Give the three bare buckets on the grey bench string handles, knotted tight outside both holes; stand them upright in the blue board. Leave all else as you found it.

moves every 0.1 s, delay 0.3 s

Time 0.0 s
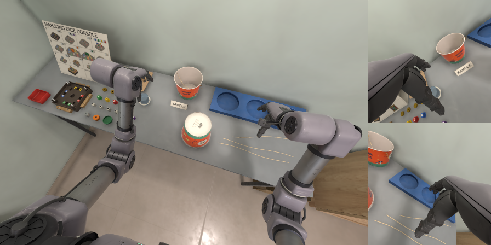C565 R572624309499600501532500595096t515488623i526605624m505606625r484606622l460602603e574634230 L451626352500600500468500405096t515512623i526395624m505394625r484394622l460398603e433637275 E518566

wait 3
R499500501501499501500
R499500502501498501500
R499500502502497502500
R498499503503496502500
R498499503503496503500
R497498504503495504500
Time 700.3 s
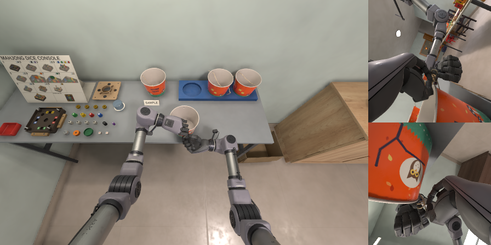C562 R500661318426435518433572484000t516540609i521550610m505545564r488542557l472540552e555647234 L504660325567572519432548556000t514458609i521451610m505456566r488458559l472461554e448635256 E500562

R502501505507489488500 L500499500
R501500504506490489500
R501500503504493492500
R501500503503496494500 L500500499
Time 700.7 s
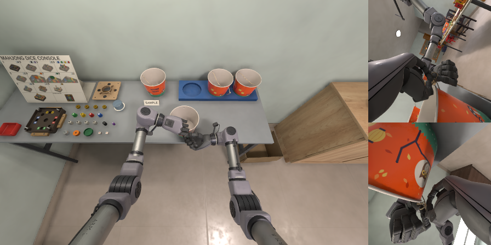C562 R501662320414449499449585483000t516540609i521550610m505545564r488542557l472540552e555642245 L504660325567572519432548556000t514458609i521451610m505456566r488458559l472461554e448635256 E500562

R500500501501498497500 Lt502499498i500501498m500500502r500500502l500501501
Lt502505499i501494499m500500505r500501505l500501504
Lt501509500i501490500m500500506r500501506l500502505
Lt501509501i501489501m500500506r500501505
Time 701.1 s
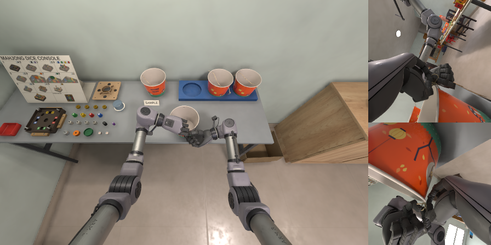C562 R501663320410458489460590483000t516541609i521550610m505545564r488542557l472540552e554640248 L504660325567572519433548556000t514458609i521451610m505456566r488458559l472461554e448635256 E500562

Li501491501l500500503
Ll500500501
Li500495502r500500501
hold
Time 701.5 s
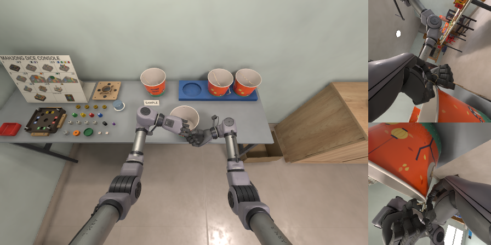C562 R501663320410458488461590483000t516540609i521550610m505545564r488542557l472540552e554640249 L504660325567572519433548556002t515466609i522442609m505456573r489460565l473463559e448635256 E500562

hold
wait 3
L499499499i500498502
L497496499500500501500
R499499500499501496500 L492492498501497504500
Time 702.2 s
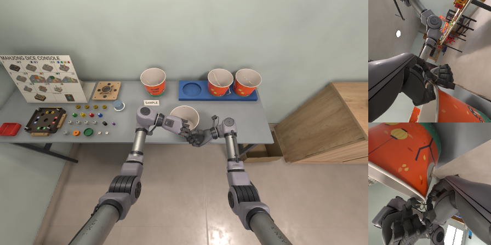C562 R501663320410458488460590483000t516540609i521550610m505545564r488542557l472540552e554640249 L504660325567572519433548556005t515468609i522439609m505456574r489460566l473463559e448635256 E500562

R500498501498502491500 L488490498502494507500i500500501
R499496501497503486500 L487491498502488512500i500502499
R499495502497504483500 L490491500500482516500t500498499i500504498
R500496501498504486500 L496493503494476515500i500504498r500500499
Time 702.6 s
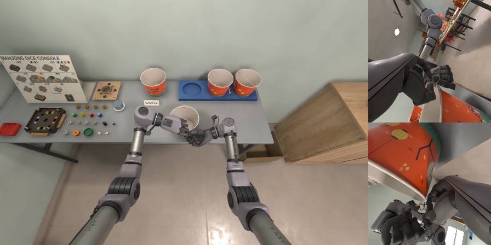C562 R501663321408462489464592483000t516541609i521550610m505545564r488542557l472540552e554641248 L501657325564574522429544555006t515468609i522437611m505456574r489460566l473463559e447636255 E500562

R500498501498503492500 L503495505487473510500t500499499i500502499r500501500
L508497506482471505500t500499499i500502499r500500499
L510498507480470503500t500500501i500499500r500500501
L509498507481471503500t500500501
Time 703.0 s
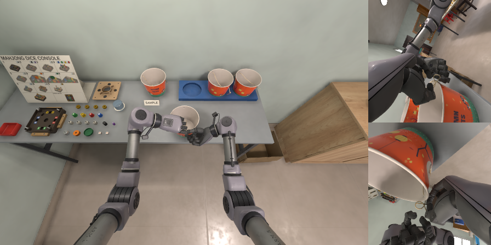C562 R501662321402482496483597480000t516541609i521550610m505545564r488542557l472540552e549642245 L498655326536588532408530524002t515466608i522441609m505456574r489460566l473463559e448641246 E500562

L509498506482473502500i500499501
L506499505487480501500
L504499503491487501500
hold
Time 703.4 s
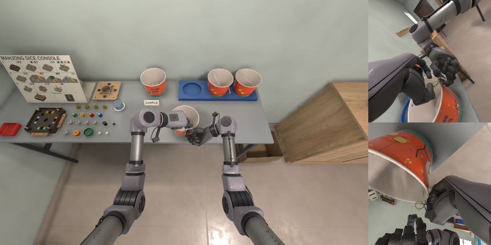C562 R501662322402482496483597480000t516541609i521550610m505545564r488542557l472540552e549642245 L501654328522596518406526476003t515466609i522440609m505456574r489460567l473463559e453642245 E500562

L501499500499498500500
hold
L500500500
hold
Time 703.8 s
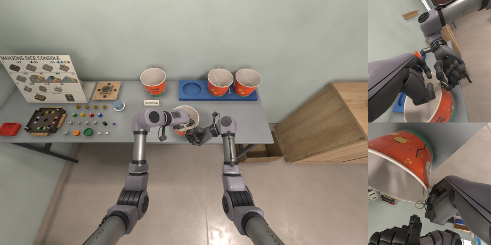C562 R501662322402482496483597480000t516541609i521550610m505545564r488542557l472540552e549642245 L502654329519597512410522463003t515466609i522441610m505456574r489460567l473463559e455641245 E500562

R500499500
R500498500 L500499500
R500497500 L500497501
R500497501 L500496502
R499496502 L500495502
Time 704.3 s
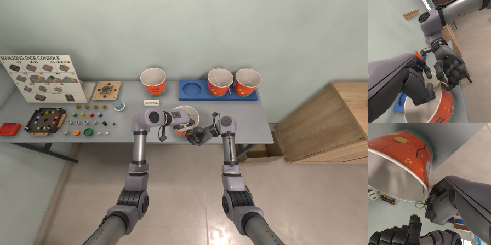C562 R501662322402482496483597480000t516541609i521550610m505545564r488542557l472540552e549642245 L502654329519597512410523463003t515466609i522441610m505456574r489460567l473463559e455641245 E500562

R499496502 L500496501
R500496501 L500497501
L500498500
L500499500
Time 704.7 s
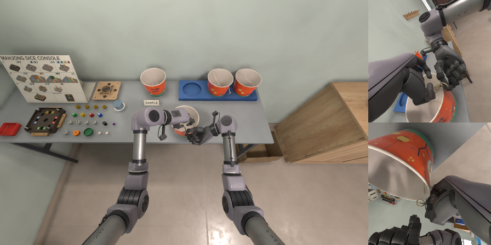C562 R501660322402482496483597480000t516541609i521550610m505545564r488542557l472540552e549642245 L502652330519597512410523463003t515466609i522441610m505456574r489460567l473463559e455641246 E500562

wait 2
R500499500 L500499500
R500498500501500499500
R500497500 L500497500
R500496500501499498500 L500496500
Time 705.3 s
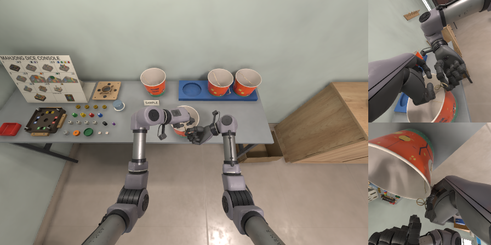C562 R501659322402482496483597480000t516541609i521550610m505545564r488542557l472540552e549642245 L502651330519597512410523463003t515466609i522441610m505456574r489460567l473463559e455641246 E500562

R500496500501499498500 L500495500
R500495500501499498500 L500495500
R500495500501500498500 L500496500
R500495500501500498500 L500496500
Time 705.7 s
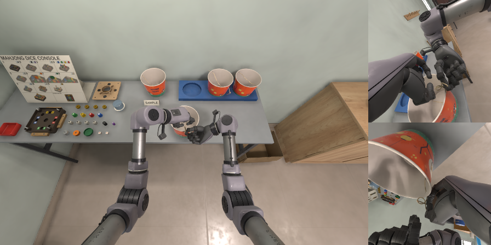C562 R501658322401484495485597481000t516541609i521550610m505545564r488542557l472540552e548641245 L502650330519597512410523463003t515466609i522441610m505456574r489460567l473463559e455640247 E500562

R500497500501499499500 L500497500
R500498500 L500498500
hold
L500499500
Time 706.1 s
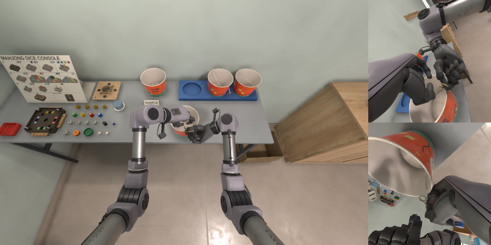C562 R501656322401487495488598483000t516541609i521550610m505545564r488542557l472540552e547641246 L502648330519597512410523463003t515466609i522441610m505456574r489460567l473463559e455640248 E500562

hold
hold
R500501500 L500501500
R500502500 L500502500
R500503500499501501500 L501504500
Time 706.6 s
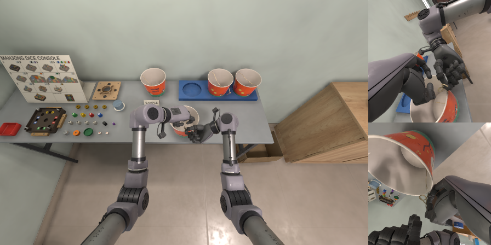C562 R501656322401487494488598483000t516541609i521550610m505545564r488542557l472540552e547641246 L502648330519597512410523463003t515466609i522441610m505456574r489460567l473463559e455640248 E500562

R500504500499501502500 L501506500
R500505500499501502500 L501506500
R500505500499501502500 L501506500
R500504501 L501505500
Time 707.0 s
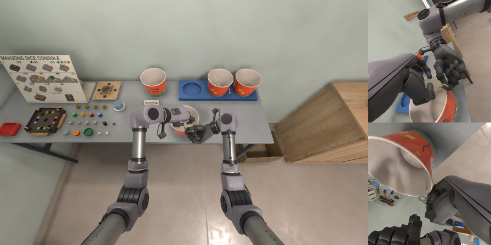C562 R501657322401486495487598482000t516541609i521550610m505545564r488542557l472540552e548641245 L502649330519597512410523463003t515466609i522441610m505456574r489460567l473463559e455640247 E500562

R500503500499500501500
L500501500
hold
hold
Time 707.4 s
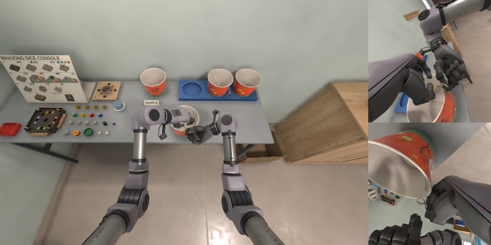C562 R501659322401483496485597481000t516541609i521550610m505545564r488542557l472540552e548642245 L502651330519597512410523463003t515466609i522441610m505456574r489460567l473463559e456640247 E500562

R500501500 L500501498
R500502500 L500503497
R500503500 L500503496
R500503501500500501500 L500503497
hold
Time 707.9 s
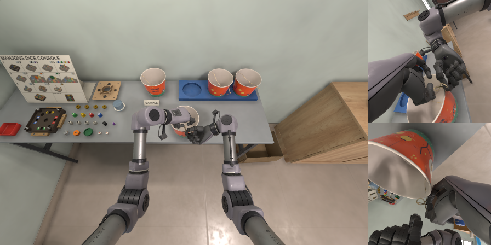C562 R501659322402483496484597481000t516541609i521550610m505545564r488542557l472540552e548642245 L502652329519597512410523463003t515466609i522441610m505456574r489460567l473463559e455641246 E500562

hold
hold
L500502500500499500500
L500504501500498500500
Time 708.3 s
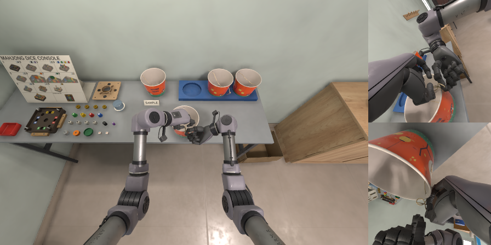C562 R501660322402482496483597481000t516541609i521550610m505545564r488542557l472540552e549642246 L502653328519597512410523463003t515466609i522441610m505456574r489460567l473463559e456641245 E500562

L500507502499496501500
L499510503499495501500
L500511503500495501500
L500511503
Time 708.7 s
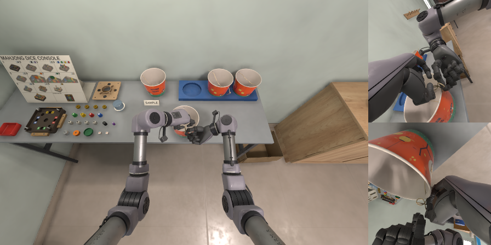C562 R501660322402482496484597481000t516541609i521550610m505545564r488542557l472540552e549642246 L502654329519597513411522461003t515466609i522441610m505456574r489460567l473463559e456642244 E500562

L501509502500499500500
R500500500 L501507502
L501505501
L501504500
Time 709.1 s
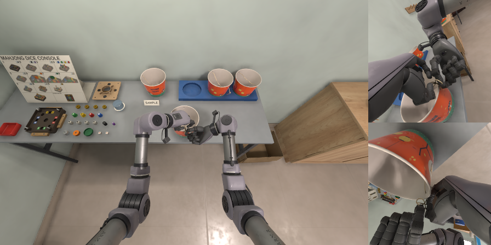C562 R501660322402482496484597481000t516541609i521550610m505545564r488542557l472540552e549642246 L502659330517598513413521456003t515466609i522441610m505456574r489460567l473463559e456642243 E500562

hold
hold
hold
Lt500496500i500504500
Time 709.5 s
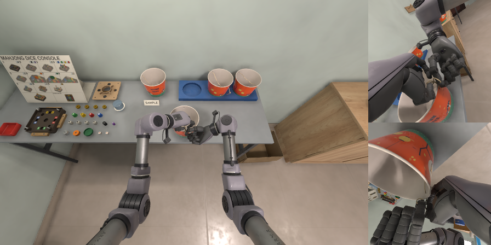C562 R501660322402482496484597481000t516541609i521550610m505545564r488542557l472540552e549642245 L502661330517598513413521456003t515466609i522441610m505456574r489460567l473463559e456643242 E500562

Lt500495500i499505500
Lt500495500i499505500
Lt500496500i499506500
Lt500497499i499505499
Lt500496500i499506499
Lt500496499i499506498
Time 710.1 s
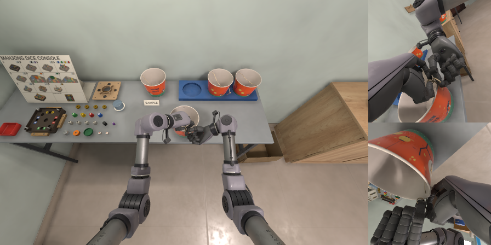C562 R501660322402482496484597481000t516541609i521550610m505545564r488542557l472540552e549642245 L503661330517598513413521456000t515462609i522445610m505456574r489460567l473463559e456643242 E500562

Lt500495499
Lt501498498i500503498r500500499
Lt501495497i500505496m500500498r500500498l500500499
Lt501492495i499508494m500500497r500500497l500500497
Lm500500497r500500497
